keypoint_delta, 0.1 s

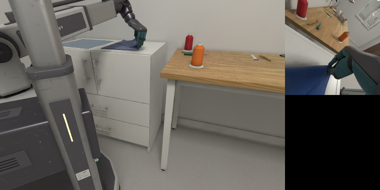R -13 168 944, -2 100 0, 88 1 -47, 0, tips 15 39 123, 22 54 121, 1 52 123, -13 48 120, -27 50 106. Camera 1013, 0 49 87, 100 1 0

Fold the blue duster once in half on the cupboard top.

R506511497501501500501501500t506537478i498480491m503489494r500500500l500500500
